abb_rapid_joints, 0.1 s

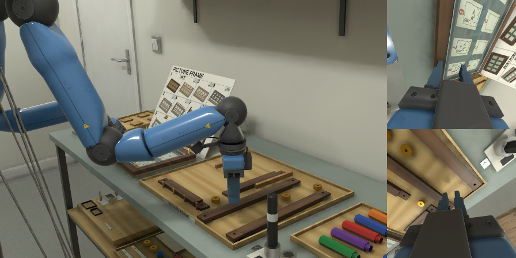R joints 36 15 96 0 -110 -1, 435 -472 935, 0 0 -100, -57 -82 0, 17. L joints -35 -19 120 -17 -74 124, 393 72 907, 53 -3 -85, 85 -3 53, 42. Torso joints 761. Base. Camera -209 -1311 1470, 51 80 -31, 83 -55 -5
T_ROB_R: MoveAbsJ [35.8,14.6,95.6,-0.1,-110.2,-1.4], vmax, fine, tool0;
T_ROB_R: g_MoveTo 17.0;
T_ROB_L: MoveAbsJ [-35.4,-18.5,119.9,-17.3,-74.3,124.0], vmax, fine, tool0;
T_ROB_L: g_MoveTo 41.7;
Set_torso [761.5];
Set_base [0.0,0.0,0.0];

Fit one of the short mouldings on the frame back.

T_ROB_R: MoveAbsJ [35.8,14.6,95.4,-0.1,-110.2,-1.4], vmax, fine, tool0;
T_ROB_L: MoveAbsJ [-36.2,-17.0,120.3,-17.0,-77.5,124.0], vmax, fine, tool0;
T_ROB_L: g_MoveTo 46.8;
Set_base [0.0,0.1,0.0];
